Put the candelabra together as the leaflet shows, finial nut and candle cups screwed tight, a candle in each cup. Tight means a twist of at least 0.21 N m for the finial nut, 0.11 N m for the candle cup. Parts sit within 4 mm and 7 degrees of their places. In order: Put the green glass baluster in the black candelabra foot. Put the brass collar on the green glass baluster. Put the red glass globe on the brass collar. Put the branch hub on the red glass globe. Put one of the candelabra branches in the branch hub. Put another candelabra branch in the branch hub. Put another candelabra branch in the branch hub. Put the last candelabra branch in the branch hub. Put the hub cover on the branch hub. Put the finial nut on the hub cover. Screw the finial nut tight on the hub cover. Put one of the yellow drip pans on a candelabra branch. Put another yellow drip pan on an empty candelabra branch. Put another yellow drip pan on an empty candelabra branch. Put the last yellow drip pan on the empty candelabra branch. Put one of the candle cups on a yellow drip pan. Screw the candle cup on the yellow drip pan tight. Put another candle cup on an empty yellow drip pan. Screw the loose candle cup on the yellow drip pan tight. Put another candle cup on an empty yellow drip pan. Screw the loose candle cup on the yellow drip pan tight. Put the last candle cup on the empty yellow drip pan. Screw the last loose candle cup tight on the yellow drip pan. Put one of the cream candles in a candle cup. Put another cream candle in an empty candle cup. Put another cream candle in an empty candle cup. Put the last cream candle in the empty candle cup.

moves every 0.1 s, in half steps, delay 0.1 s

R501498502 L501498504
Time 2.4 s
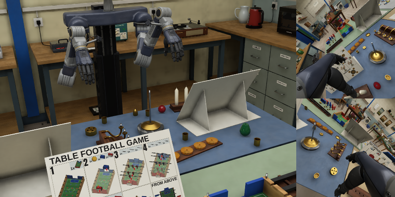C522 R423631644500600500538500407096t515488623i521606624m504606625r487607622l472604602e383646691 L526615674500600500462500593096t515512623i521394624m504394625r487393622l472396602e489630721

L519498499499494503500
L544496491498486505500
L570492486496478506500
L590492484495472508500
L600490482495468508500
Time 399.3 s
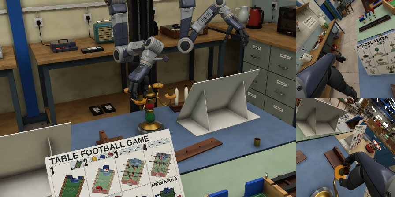C522 R487640603500600499429499430043t514518624i524576625m506576625r490540563l478539557e464613686 L619607709500600499423500564096t515512623i523395624m506394626r490460566l479461560e552614728

R477438513500490500500r500500502
R451432528500478500500r500499501l500500501
R430438540500472500500
R419444546502470499500r500500501
R414448549502470499500
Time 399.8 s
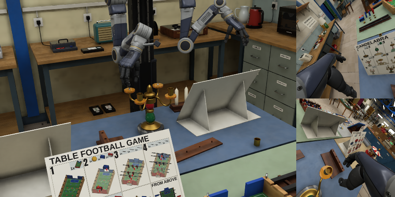C522 R478625608500600499439499421043t515517624i524576625m507576625r490540566l479539559e461614690 L619607709500600500423500564096t515512623i523395624m506394626r490460566l479461560e552614728

R411450547501470502500
R414454549501470502500
R414458549501472502500
R414462549501472502500
R418466547502472499500
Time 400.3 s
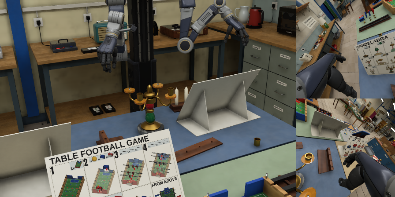C522 R451611623500600499466499406043t515517624i524576625m507576625r490541566l479539559e457615701 L619607709500600500423500564096t515512623i523395624m506394626r490460566l479461560e552614728

R428474541502474499500
R438484535501476502500
R454496526501480502500
R471504518500486500500
R484506508500492500500
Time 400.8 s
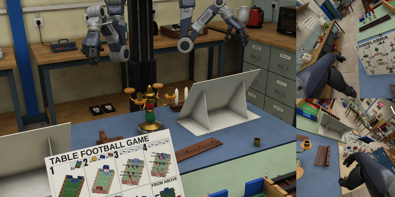C522 R436606631500600500486500401043t515517624i524576625m507576625r490541566l479539559e458615699 L619607709500600499423500564096t515512623i523395624m506394626r490460566l479461560e552614728

hold
R499500503
hold
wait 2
B501500499
B506501490
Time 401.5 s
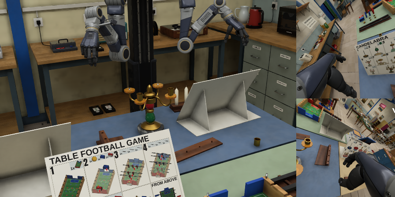C522 R434607632500600500490500401043t515517624i524576625m507576625r490541566l479539559e458615699 L619607709500600499423500564096t515512623i523395624m506394626r490460566l479461560e552614728

B515503475
B526505459
B534506446
B539506437
B542506433
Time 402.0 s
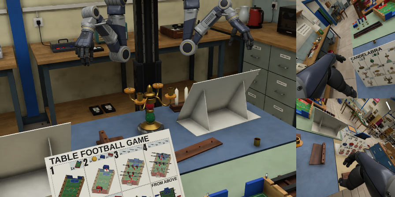C522 R426607632500600500476500403043t515517624i524576625m507576625r490541566l479539559e459615695 L620607682500600499433501574096t515512623i523395624m506394626r490460566l479461560e555614713

B541506433
B537505438
B531504448
R495498510 B524504461
B514503477
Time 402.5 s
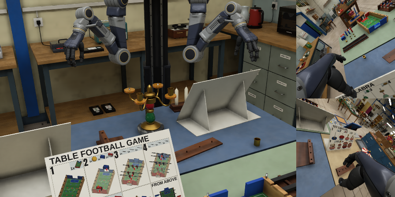C522 R413607632500600500456500410043t515517624i524576625m507576625r490541566l479539559e459615687 L613607639500600500450500587096t515512623i523395624m506394626r490460566l479461560e557614681

hold
hold
hold
hold
hold
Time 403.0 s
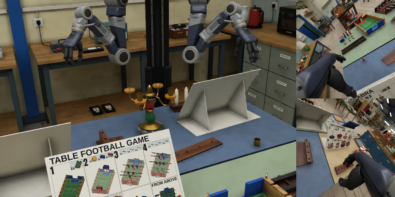C522 R411606634500600500452500412043t515517624i524576625m507576625r490541566l479539559e458615685 L611607634500600499453501588096t515512623i523395624m506394626r490460566l479461560e556614676

hold
hold
hold
hold
hold
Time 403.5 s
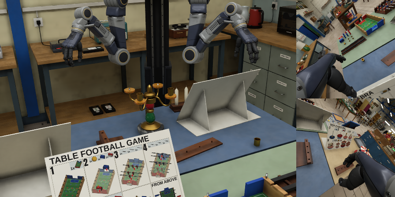C522 R411607633500600500452500412043t515517624i524576625m507576625r490541566l479539559e458615685 L611607632500600500453500589096t515512623i523395624m506394626r490460566l479461560e556614676

hold
R500500500 L500500500
L500498496500504500500t500490501i500509501m500506500
L502490482500514500500t500484501i500515501m500512500
L505484468500522500500t500485501i500513501m500511500
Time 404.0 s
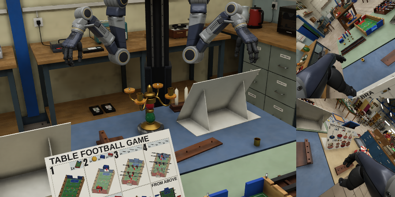C522 R411607633500600500452500412043t515517624i524576625m507576625r490541566l479539559e458615685 L611607631500600500456500590092t515506624i523401625m506397625r490460566l479461560e556614675

L508492450500530500500t500488500i500511500m500511500
L510508438500536500500t500486500i500511500m500512500
L512524431500536500500t500488500i500510500m500512500
L513538428498536501500t500495500i500505500m500512500
L512552427497536499500t500497500i500505500m500505500
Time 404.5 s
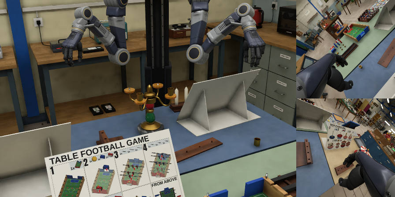C522 R411607633500600500452500412043t515517624i524576625m507576625r490541566l479539559e458615685 L614609615499600500485500599052t515485624i523419626m506417626r490460566l479461560e559609658

L513566428499534498500m500505500
L511578434499530498500t500496499m500502499r500500499e505494490
L509586441497528499500t500501500m500501500r500500499
L506594448498526501500t500501500m500501500r499500500
L507598457498522501500t500501500r500500501
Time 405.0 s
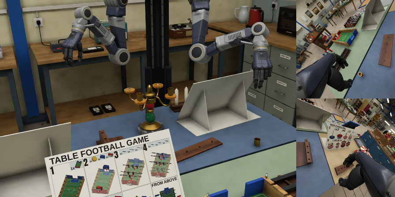C522 R411607633500600500452500412043t515517624i524576625m507576625r490541566l479539559e458615685 L616627598500600500513500599044t515482624i523423626m506423625r490460566l479461560e562607654

L505600464497518499500
L505602470497516499500
L504604477499514498500
L504602481499512498500
L503598486497510499500e520492486
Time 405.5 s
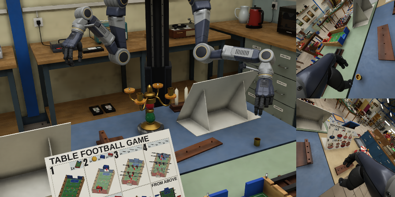C522 R411607633500600500452500412043t515517624i524576625m507576625r490541566l479539559e458615685 L618658587499600501532500595045t515483624i523423626m506423625r490460567l479461560e567606653

L503590490497508499500
L500576496499506498500
L499562498499504498500
L499548498
L500534500498502501500
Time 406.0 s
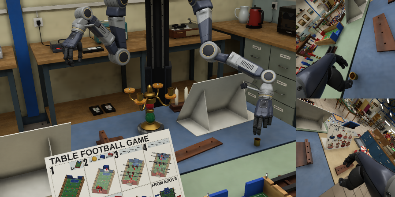C522 R411607633500600500452500412043t515517624i524576625m507576625r490541566l479539559e458615685 L619679584500600500538500592045t515483624i523423626m506423625r490460567l479461560e573604650

L499516503
hold
hold
hold
hold
L503516501
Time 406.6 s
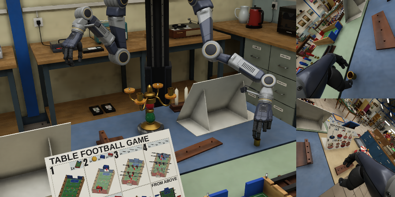C522 R411607633500600500452500412043t515517624i524576625m507576625r490541566l479539559e458615685 L619682584500600499539501592045t515483624i523423626m506423625r490460567l479461560e576603649

L504532500502500499500
L504536500
L504534500
L503528501
L499518503
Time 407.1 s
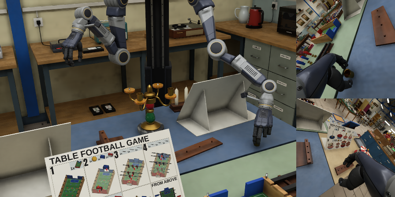C522 R411607633500600500452500412043t515517624i524576625m507576625r490541566l479539559e458615685 L620690584500600501539500592045t515483624i523423626m506423625r490460567l479461560e582601648

L499508503
hold
L498498501
hold
Lt500496501i500505500m500504500
L497496503t500488501i500513500m500512500
